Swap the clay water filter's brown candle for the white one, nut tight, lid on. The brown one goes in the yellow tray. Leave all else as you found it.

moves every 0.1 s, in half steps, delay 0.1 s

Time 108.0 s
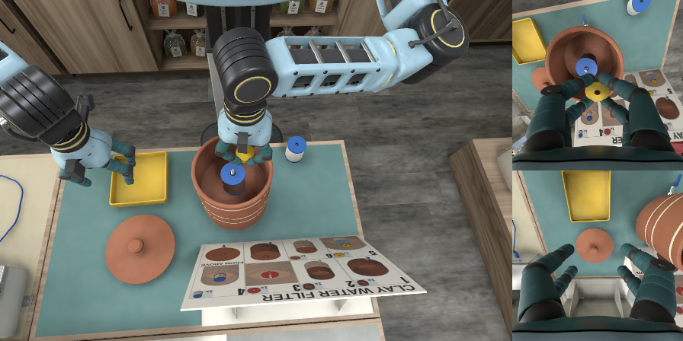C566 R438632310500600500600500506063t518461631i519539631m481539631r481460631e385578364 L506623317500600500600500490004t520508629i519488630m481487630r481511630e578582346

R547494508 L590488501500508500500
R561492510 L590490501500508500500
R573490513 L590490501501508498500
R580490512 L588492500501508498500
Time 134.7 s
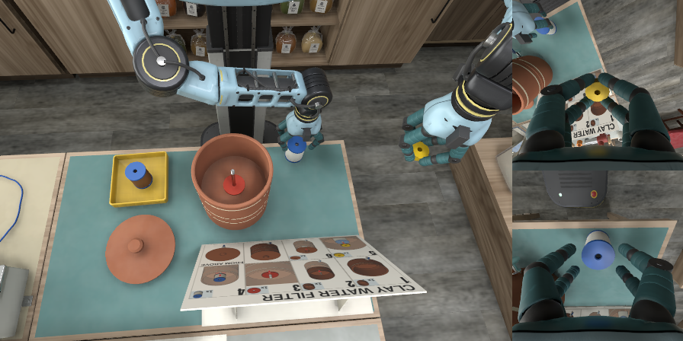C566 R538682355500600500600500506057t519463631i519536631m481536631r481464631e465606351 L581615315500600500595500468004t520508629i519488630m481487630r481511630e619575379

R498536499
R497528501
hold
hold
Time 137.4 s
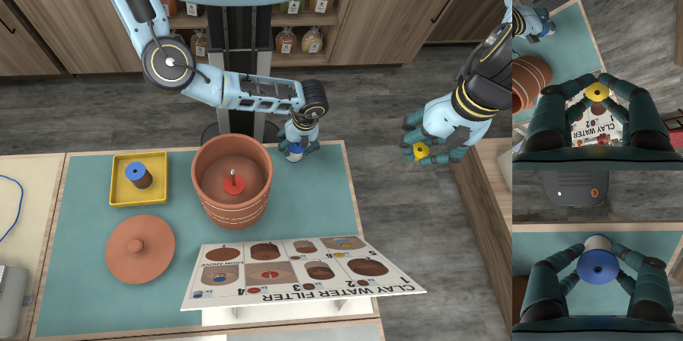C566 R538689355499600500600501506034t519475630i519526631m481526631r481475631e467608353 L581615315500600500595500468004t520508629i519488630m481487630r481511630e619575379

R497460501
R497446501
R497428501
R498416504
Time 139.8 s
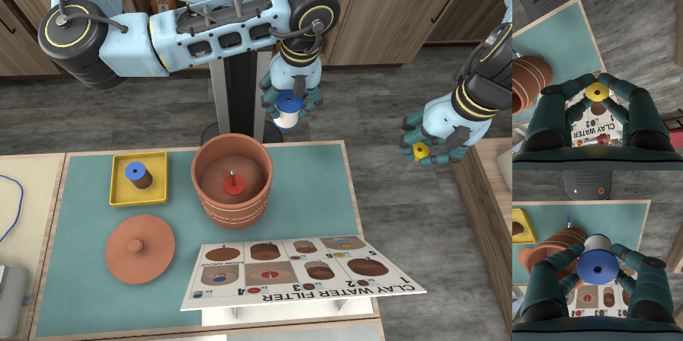C566 R521621340500600500600500506034t519476630i519526631m481526631r481475631e446579335 L580615315500600500595500468004t520508629i519488630m481487630r481511630e619575380

R425498438
R424498440
R425500438
R425500438
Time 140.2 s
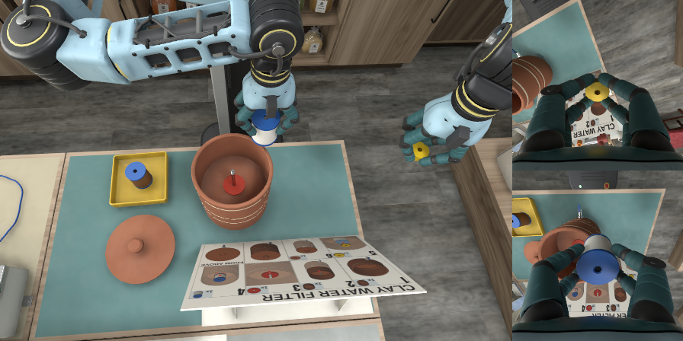C566 R509620330500600500600500506034t519475630i519526631m481526631r481475631e434579335 L580615315500600500595500468004t520508629i519488630m481487630r481511630e619575380

R427504439
R429512442
R442526454
R457538468
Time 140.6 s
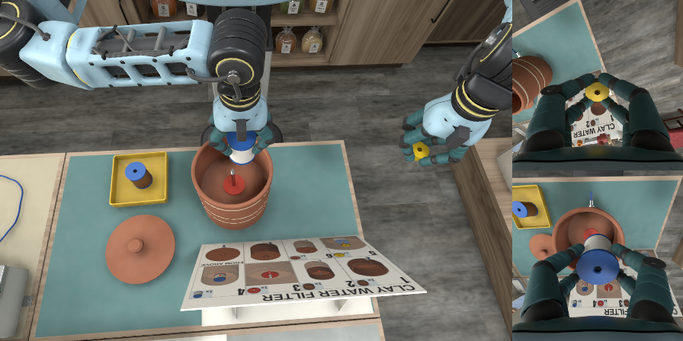C566 R499622320500600500600500506034t519475630i519526631m481526631r481475631e425580337 L580615315500600500595500468004t520508629i519488630m481487630r481511630e619575380

R475540482
R488536492
R496522500
R497512503i501476491m501476491r501524491
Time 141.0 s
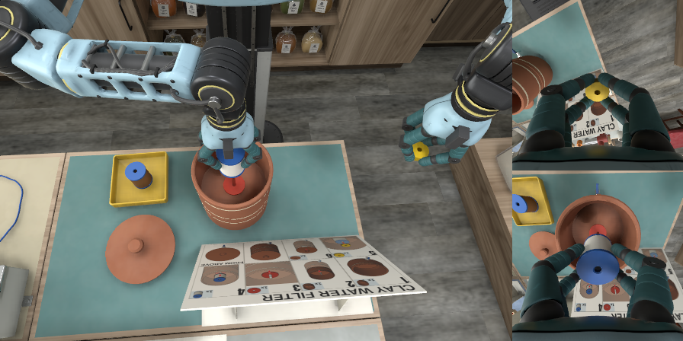C566 R496628317499600500600501506034t519475630i519526631m481526631r481475631e423582338 L580615315500600500595500468004t520508629i519488630m481487630r481511630e619575380

Ri501476491m501476491r501524491
Ri501476491m501476491r501524491
Ri501477492m501476491r501524491
Ri501477492m501476491r501524491
Ri501477492m501476491r501524491
R499500502i501477492m501476491r501524491
R499504502i501477492m501476491r501524491
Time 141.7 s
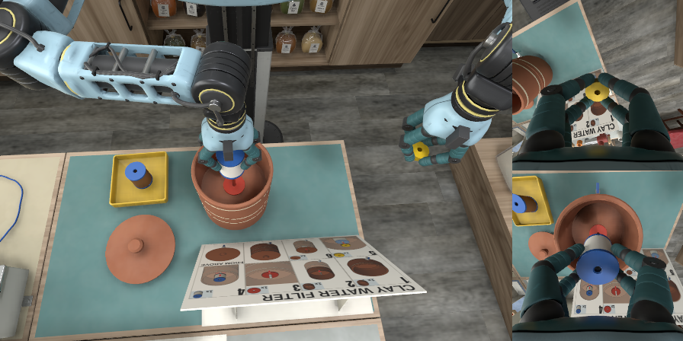C566 R496629318499600500600501506034t519475630i519526631m481526631r481475631e423582338 L580615315500600500595500468004t520508629i519488630m481487630r481511630e619575380

R499506502i501477492m501476491r501524491
R497506501i501477492m501476491r501524491
R497506501i501477492m501476491r501524491
R497506503i501477492m501476491r501524491
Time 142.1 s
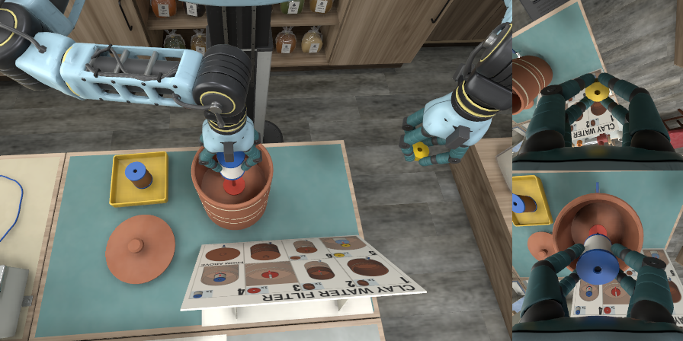C566 R496630317499600500600501506034t519475630i519526631m481526631r481475631e423583338 L580615315500600500595500468004t520508629i519488630m481487630r481511630e619575380

R497506503t499513497i501477492m501476492r501524491
R497506503i501477492m501476492r501524491
R497506501i501477492m501476491r501524491
R497506501i501477492m501476491r501524491
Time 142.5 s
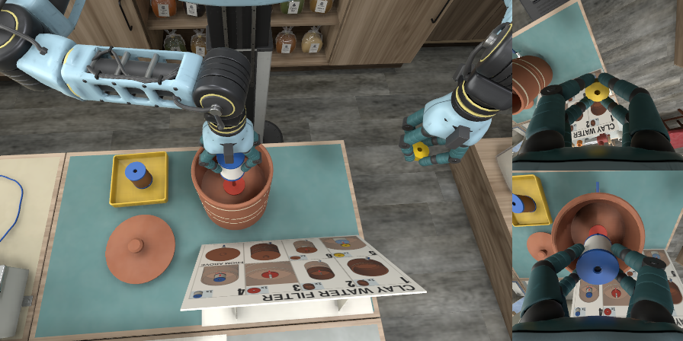C566 R496632317499600500600501506035t519475630i519526631m481526631r481475631e423584338 L580615315500600500595500468004t520508629i519488630m481487630r481511630e619575380

Ri501477492m501476491r501524491
R497504503i501477492m501477491r501524491
R497504503i501477492m501477491r501524491
R497506503t499514496i501477492m501477492r501524491
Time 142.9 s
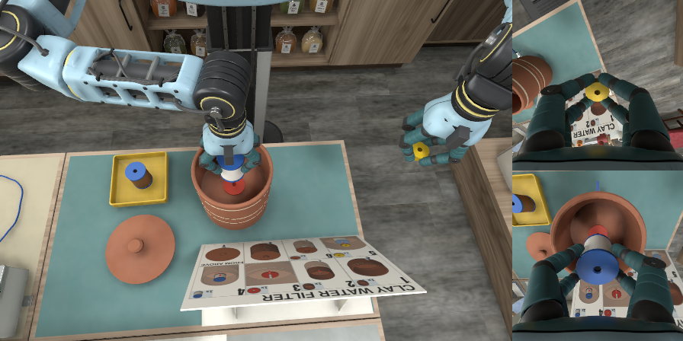C566 R496633317499600500600501506035t519475631i519526631m481526630r481475631e423584339 L580615315500600500595500468004t520508629i519488630m481487630r481511630e619575380

R498508504i501477492m501477492r501524491e500500500
R499510502i501477492m501477492r501524491e500500500
R499512502i501477492m501477492r501524491
R497512501i501477492m501477492r501524491
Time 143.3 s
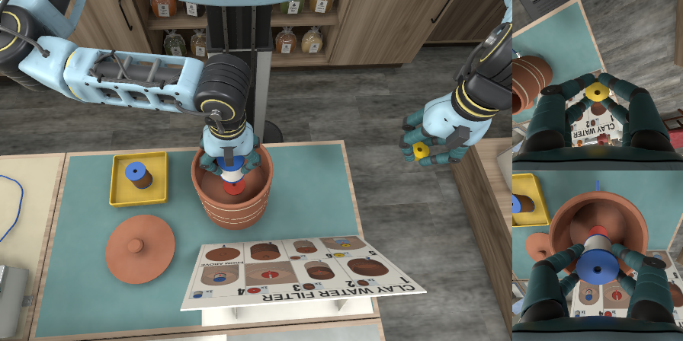C566 R496634317499600500600501506035t519475630i519526631m481526631r481475631e423584339 L580615315500600500595500468004t520508629i519488630m481487630r481511630e619575380

R497512503i501477492m501477492r501524491
R497512503i501477492m501477492r501524491
R497514503i501477492m501477492r501524491
R497514501i501477492m501477492r501524491
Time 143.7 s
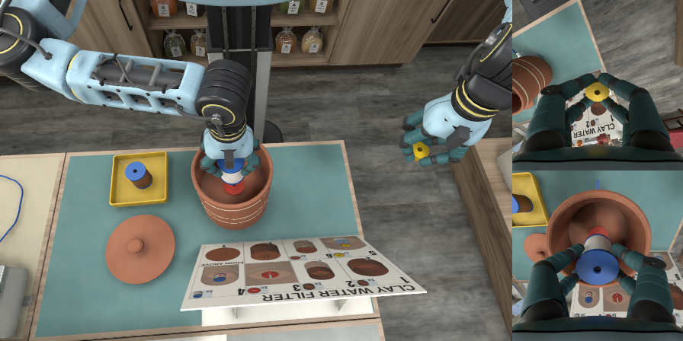C566 R496637317499600500600501506035t519475630i519526631m481526631r481475631e423585339 L580615315500600500595500468004t520508629i519488630m481487630r481511630e619575380

R497514501i501477492m501477492r501524491
R499514502i501477492m501477492r501524491
R498514504i501477492m501477492r501524491
R497514503i501477492m501477492r501524491
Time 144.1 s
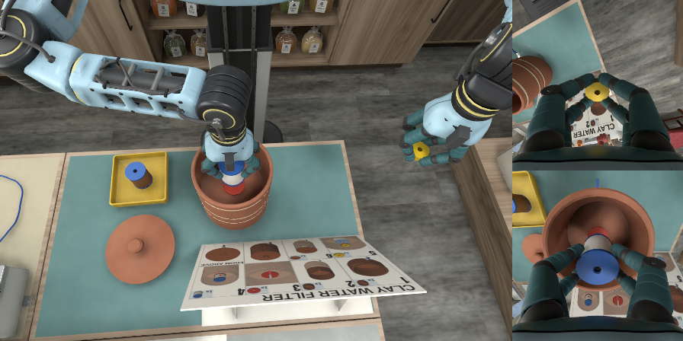C566 R496639317499600500600501506035t519475630i519526631m481526631r481475631e423586339 L581615315500600500595500468004t520508629i519488630m481487630r481511630e619575380

R497514503i501477492m501477492r501524491
R497514501i501477492m501477492r501524491
R497514501i501477492m501477492r501524491
R497514501i501477492m501477492r501524491
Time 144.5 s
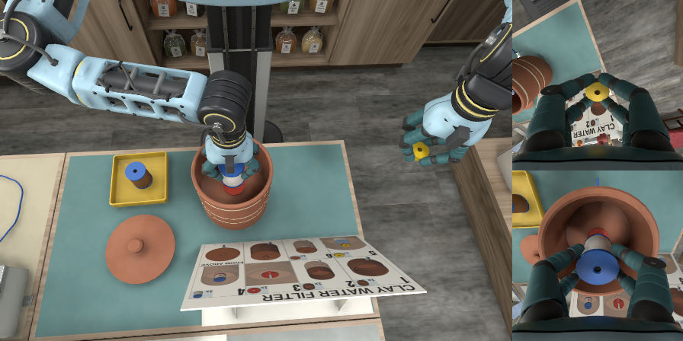C566 R496642317499600500600501506035t519475630i519526631m481526631r481475631e423587339 L581615315500600500595500468004t520508629i519488630m481487630r481511630e619575380

R497514501i501477492m501477492r501524491
R497514503i501477492m501477492r501524491
R497514501i501477492m501477492r501524491
R497514501i501477492m501477492r501524491
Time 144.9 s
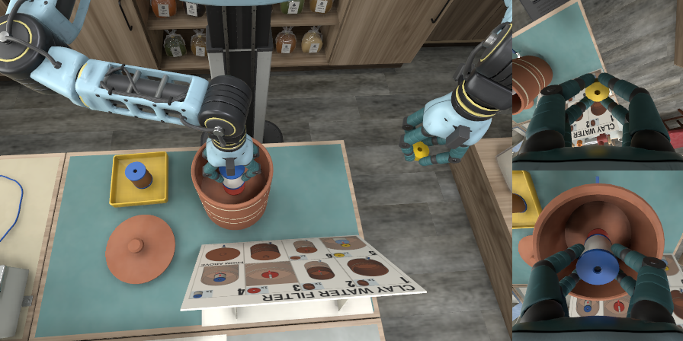C566 R496644317499600500600501506035t519475630i519526631m481526631r481475631e423588340 L581615315500600500595500468004t520508629i519488630m481487630r481511630e619575380

R497514501i501477492m501477492r501524491
R497514503i501477492m501477492r501524491
R497514503i501477492m501477492r501524491
R497514501i501477492m501477492r501524491
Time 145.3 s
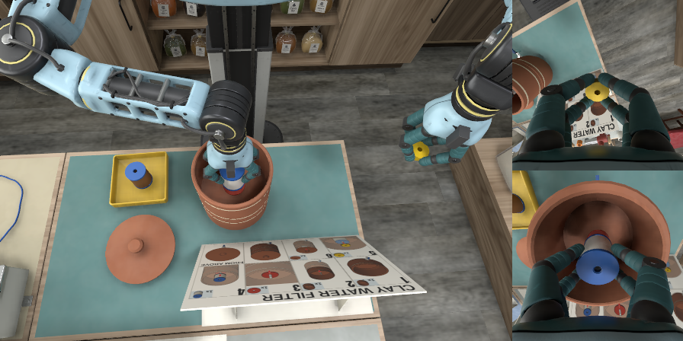C566 R496647317499600500600501506035t519475630i519526631m481526631r481475631e423589340 L581615315500600500595500468004t520508629i519488630m481487630r481511630e619575380

R497514501i501477492m501477492r501524491
R497514501i501477492m501477492r501524491
R497514503i501477492m501477492r501524491
R497514503i501477492m501477492r501524491
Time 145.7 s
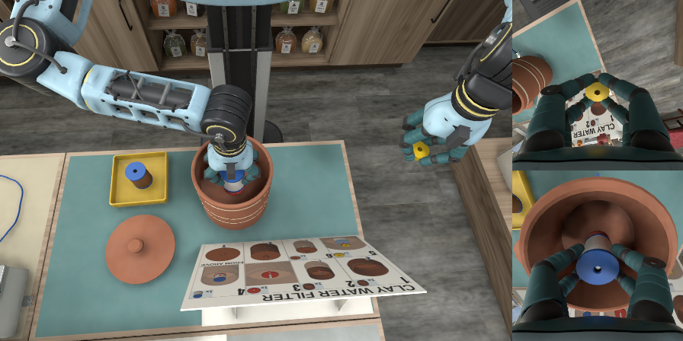C566 R496649317499600500600501506035t519475630i519526631m481526631r481475631e423590340 L581615315500600500595500468004t520508629i519488630m481487630r481511630e619575380

R497514503i501477492m501477492r501524491
R497512503i501477492m501477492r501524491
R497510501i501477492m501477492r501524491
R497508501i501477492m501477492r501524491
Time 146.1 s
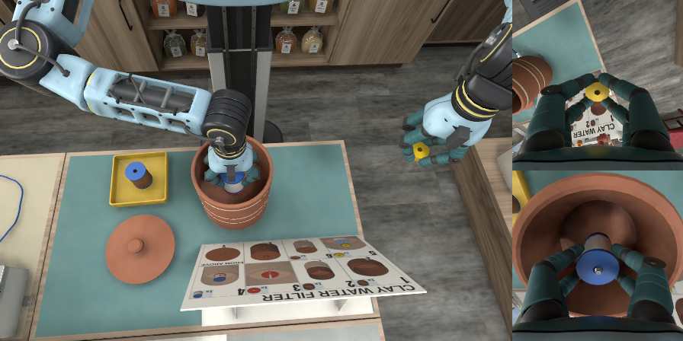C566 R496652317499600500600501506035t519475630i519526631m481526631r481475631e423591341 L581615315500600500595500468004t520508629i519488630m481487630r481511630e619575380

R497508501i501477492m501477492r501524491
R497508503i501477492m501477492r501524491
R497508503i501477492m501477492r501524491
R497508501i501477492m501477492r501524491
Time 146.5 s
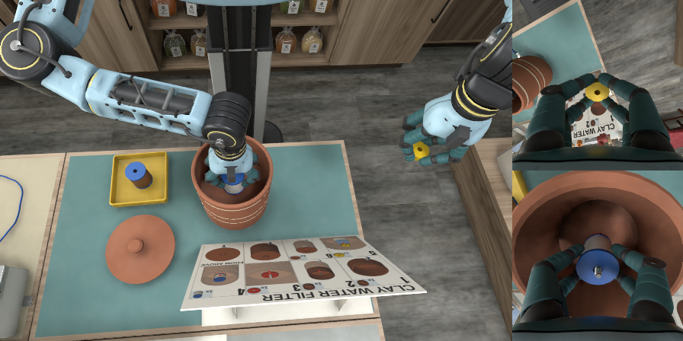C566 R496653317499600500600501506035t519475630i519526631m481526631r481475631e423592341 L581615315500600500595500468004t520508629i519488630m481487630r481511630e619575380

R497506501i501477492m501477492r501524491
R497506501i501477492m501477492r501524491
R497506501i501477492m501477492r501524491
R497508501i501477492m501477492r501524491
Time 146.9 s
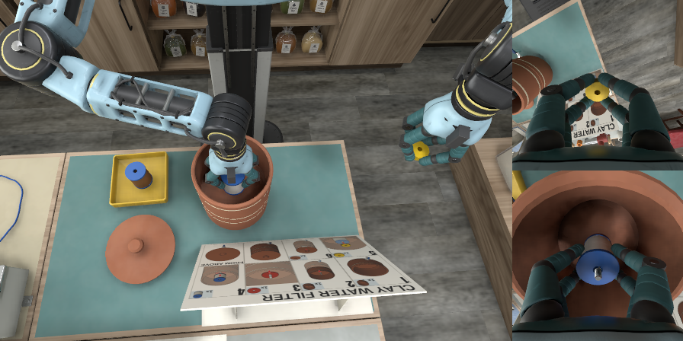C566 R496654317499600500600501506035t519475630i519526631m481526630r481475631e424592341 L581615315500600500595500468004t520508629i519488630m481487630r481511630e619575380

R497498501i501477492m501476492r501524491
Ri501477492m501476492r501524491
Ri501477492m501476492r501524491
Ri501477492m501476491r501524491
Ri501477492m501476491r501524491
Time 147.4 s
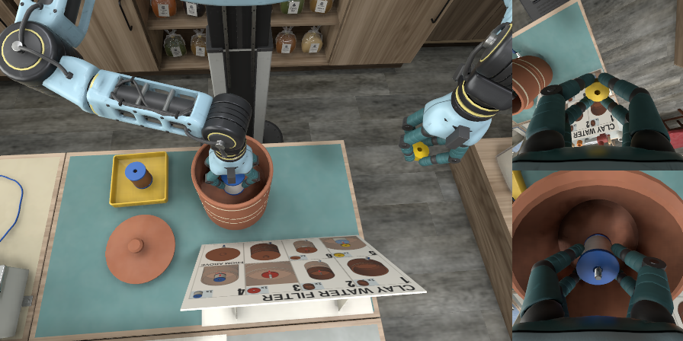C566 R496653317499600500600501506035t519475630i519526631m481526631r481475631e424592341 L581615315500600500595500468004t520508629i519488630m481487630r481511630e619575380

Ri501477492m501476491r501524491
R497500501t500507499i501488497m501488497r501512497
Rt500499500i500501500m500500501r500501500
Rt500498500i500502500m500502500r500498500
Rt500496500i500504500m500504500r500496500
Rt500490500i500509500m500509500r500490500
Rt499489500i500511500m500511500r500488500
Rt499493500i500508500m500507500r500493500
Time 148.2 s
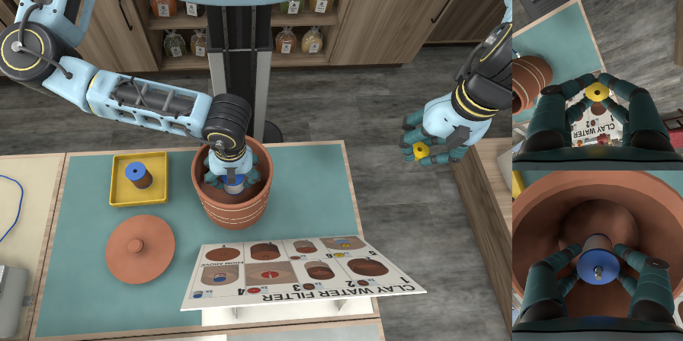C566 R496654317499600500600501506050t519467631i519533631m481533631r481468631e423592341 L580615315500600500595500468004t520508629i519488630m481487630r481511630e619575380

Rt500498500i500502500m500502500
hold
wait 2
R498490504
R498478504
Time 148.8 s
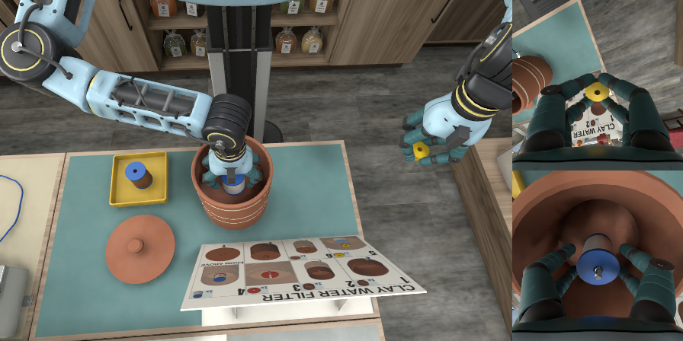C566 R496654317499600500600501506058t519463631i519537631m481537631r481463631e423592341 L581615315500600500595500468004t520508629i519488630m481487630r481511630e619575380

R498462504
R498450504
R497434503
R495422502
